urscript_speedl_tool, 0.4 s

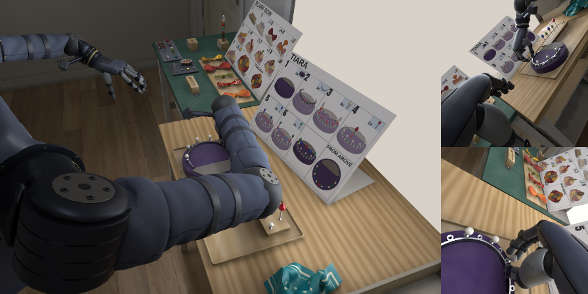R 13 676 809, 5 100 1, 4 -2 100, 14, tips 14 32 124, 23 62 125, 6 62 125, -10 41 62, -21 39 57. L -313 593 951, 34 94 -8, -91 35 22, 96, tips 15 12 123, 21 -106 124, 4 -106 125, -13 -107 122, -28 -104 102. Base. Camera 738, 0 66 75, 100 -1 0

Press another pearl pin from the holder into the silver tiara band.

speedl(in_tool([0.001, 0.001, -0.009, 0.00, 0.00, 0.00]), a=5) # right
rq_move(211) # right
set_thumb([0.000, -0.003, -0.001]) # right
set_index([0.000, 0.003, 0.000]) # right
set_middle([0.000, 0.000, 0.000]) # right
set_ring([0.000, -0.001, 0.003]) # right
set_little([0.000, 0.000, 0.000]) # right
speedl(in_tool([0.000, 0.000, 0.000, 0.00, 0.00, 0.00]), a=5) # left
rq_move(0) # left
set_thumb([0.000, 0.000, 0.000]) # left
set_index([0.000, 0.000, 0.000]) # left
set_middle([0.000, 0.000, 0.000]) # left
set_ring([0.000, 0.000, 0.000]) # left
set_little([0.000, 0.000, 0.000]) # left
set_base([0.000, 0.000, 0.000])
